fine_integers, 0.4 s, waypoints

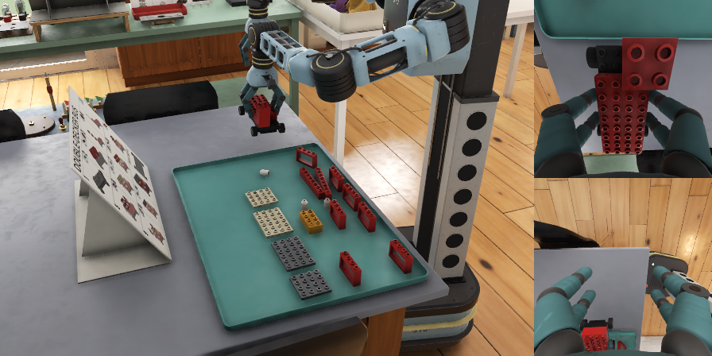R 459 -283 920, 0 0 -100, -98 -21 0, 80, tips 19 -48 131, 19 48 131, -19 48 131, -19 -48 131. L 479 -9 864, 5 -5 -100, 98 21 4, 57, tips 19 36 130, 19 -37 131, -19 -37 131, -19 36 131. Base. Camera 574 1417 1510, -6 -85 -52, -100 9 -3
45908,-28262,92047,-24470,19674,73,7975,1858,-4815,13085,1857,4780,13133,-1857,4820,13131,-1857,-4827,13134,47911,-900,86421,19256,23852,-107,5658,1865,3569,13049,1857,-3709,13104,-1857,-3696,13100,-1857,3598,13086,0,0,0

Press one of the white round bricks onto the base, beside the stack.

45923,-28244,92042,-24476,19680,64,8010,1858,-4814,13086,1857,4864,13121,-1857,4866,13123,-1857,-4923,13120,42863,-3483,84132,19734,24439,-65,4194,1862,1582,12622,1857,-390,12210,-1857,-511,12269,-1857,529,12230,-10,12,0
